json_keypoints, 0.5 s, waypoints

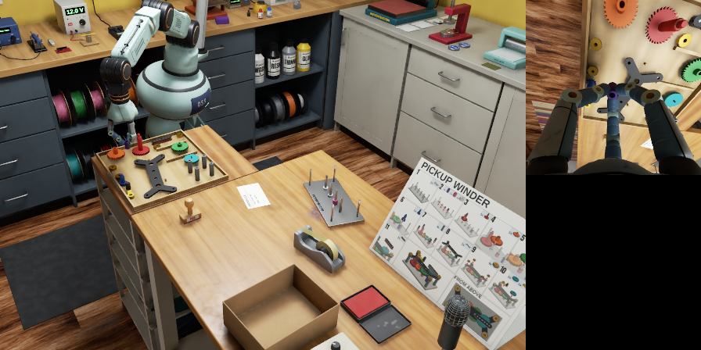R 186 -636 930, 0 0 -100, 71 70 0, 10, tips 0 -14 146, 11 5 146, -11 6 146. Base. Camera 1311 -1746 1824, -40 73 -56, 88 48 1
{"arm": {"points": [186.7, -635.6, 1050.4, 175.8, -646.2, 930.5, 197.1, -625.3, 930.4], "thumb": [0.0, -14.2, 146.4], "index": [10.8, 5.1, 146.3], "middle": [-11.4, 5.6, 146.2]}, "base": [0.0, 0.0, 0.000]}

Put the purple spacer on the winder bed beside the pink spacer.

{"arm": {"points": [186.7, -635.4, 1050.5, 179.4, -642.6, 930.5, 193.6, -628.6, 930.5], "thumb": [0.0, -2.2, 140.4], "index": [-0.4, -2.6, 139.3], "middle": [-0.1, -2.9, 139.1]}, "base": [35.5, 72.2, 0.000]}
